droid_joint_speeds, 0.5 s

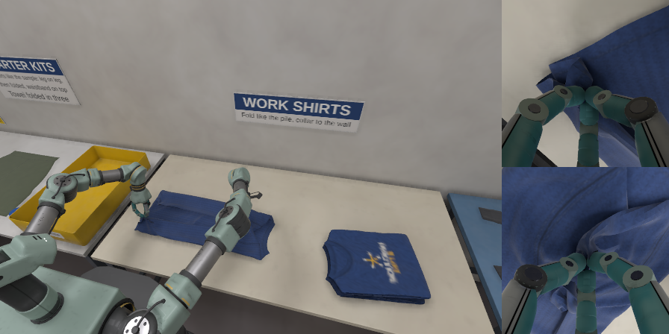R joints 96 22 -120 46 -93 96 -10, 632 -262 71, -11 0 -99, -99 0 11, 2, tips 0 -8 148, 8 6 149, -7 6 148. L joints 98 24 -123 66 -89 96 4, 553 215 55, -27 0 -96, 96 0 -27, 0, tips 0 8 148, 7 -5 148, -7 0 146. Torso joints 327. Base. Camera -67 -540 1045, 72 22 -66, 26 -97 -4

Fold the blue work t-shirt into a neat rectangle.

[-0.14, -0.15, -0.02, -0.37, 0.03, 0.10, -0.24, 0.87, 0.000, 0.000, 0.000, 0.000, 0.000, 0.000, 0.000, 0.000, 0.000, -0.17, -0.28, -0.10, -0.72, 0.05, 0.32, -0.54, 0.89, 0.000, 0.000, 0.000, 0.000, 0.000, 0.000, 0.000, 0.000, 0.000, 0.000, 0.000, 0.000, 0.000]
